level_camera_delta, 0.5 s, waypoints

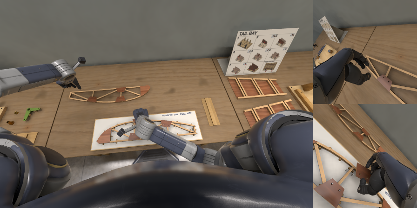R -100 650 219, -3 100 0, -33 -1 94, 22, tips 17 21 107, 17 71 108, 6 44 65, -10 42 57, -22 41 52. L -473 566 406, 0 100 0, 87 0 -49, 18, tips 15 -30 124, 24 -64 125, 6 -64 125, -9 -40 66, -21 -39 59. Base. Head -6 63. Camera 716, 0 89 45, 100 0 0

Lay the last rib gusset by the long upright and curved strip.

R467522494500523500485t500504499i500496498m500500500r500500500l501499501 L500500500500500500501t500500500i500500500m500500500r500500500l500500501 B500500500
